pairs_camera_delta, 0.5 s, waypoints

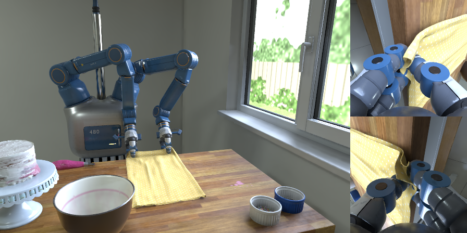R -203 179 1190, 17 86 -47, -20 50 84, 0, tips 0 -7 117, 17 8 120, -15 10 121. L -36 168 1237, 18 87 -47, 20 -50 -85, 0, tips 0 7 117, 16 -9 120, -16 -9 120. Camera 469, 1 -97 -23

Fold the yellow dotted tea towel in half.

R: position x=+0 y=-11 z=-3 rotation rx=+1.0 ry=-0.1 rz=+0.2 thumb thumb_x=+0 thumb_y=+7 thumb_z=-5 index index_x=-1 index_y=-4 index_z=-2 middle middle_x=+0 middle_y=-5 middle_z=-3 | L: position x=+0 y=-10 z=-3 rotation rx=+1.0 ry=-0.1 rz=+0.2 grip=+1 thumb thumb_x=+0 thumb_y=-7 thumb_z=-4 index index_x=-1 index_y=+3 index_z=-1 middle middle_x=+1 middle_y=+3 middle_z=-2
